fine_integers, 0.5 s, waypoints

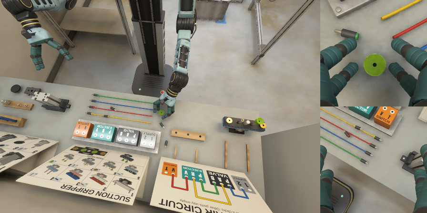R 447 -302 286, 58 34 -74, 50 -87 0, 112, tips 19 -66 131, 19 66 131, -19 66 131, -19 -66 131. L 539 187 39, 56 -33 -76, -50 -87 1, 42, tips 19 29 131, 19 -29 131, -19 -29 131, -19 29 131. Base. Camera 770 249 803, -33 -9 -94, -16 99 -4
44709,-30208,28555,-26728,-7161,-10315,11170,1857,-6600,13109,1857,6586,13115,-1857,6587,13114,-1857,-6593,13112,53905,18715,3915,26904,-7169,9940,4163,1864,2927,13141,1857,-2856,13132,-1857,-2937,13102,-1857,2944,13125,0,0,0

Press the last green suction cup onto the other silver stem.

44707,-30206,28551,-26717,-7160,-10333,11170,1857,-6583,13117,1857,6567,13123,-1857,6567,13123,-1857,-6567,13123,54241,18437,3503,26918,-7162,9955,2210,1864,1627,13141,1857,-1656,13132,-1857,-1737,13102,-1857,1744,13125,3,11,1
